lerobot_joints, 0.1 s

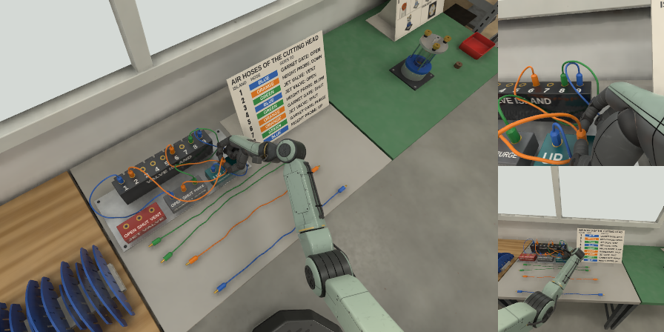R joints 19 38 63 44 -69 -6, 808 -46 52, 7 63 -77, 100 -6 4, 1, tips 22 41 128, 27 68 131, 8 54 75, -14 52 67. Torso joints 614. Base. Camera 384 187 948, 36 -30 -88, -52 -85 7
{"j1.pos": 18.6, "j2.pos": 38.0, "j3.pos": 63.0, "j4.pos": 44.1, "j5.pos": -69.4, "j6.pos": -6.0, "grip.pos": 1, "thumb_x.pos": 21.6, "thumb_y.pos": 41.3, "thumb_z.pos": 127.8, "index_x.pos": 26.7, "index_y.pos": 68.3, "index_z.pos": 130.7, "middle_x.pos": 8.0, "middle_y.pos": 53.6, "middle_z.pos": 75.5, "ring_x.pos": -13.5, "ring_y.pos": 51.7, "ring_z.pos": 67.2, "t1.pos": 614.1, "forward.pos": 0.0, "left.pos": 0.0, "turn_left.pos": 0.0}

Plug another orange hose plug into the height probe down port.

{"j1.pos": 18.2, "j2.pos": 38.1, "j3.pos": 60.7, "j4.pos": 44.3, "j5.pos": -67.9, "j6.pos": -7.2, "grip.pos": 0, "thumb_x.pos": 24.7, "thumb_y.pos": 58.7, "thumb_z.pos": 119.8, "index_x.pos": 27.3, "index_y.pos": 53.1, "index_z.pos": 121.8, "middle_x.pos": 8.0, "middle_y.pos": 53.7, "middle_z.pos": 75.4, "ring_x.pos": -13.5, "ring_y.pos": 51.9, "ring_z.pos": 67.9, "t1.pos": 613.5, "forward.pos": 0.1, "left.pos": 0.0, "turn_left.pos": 0.0}
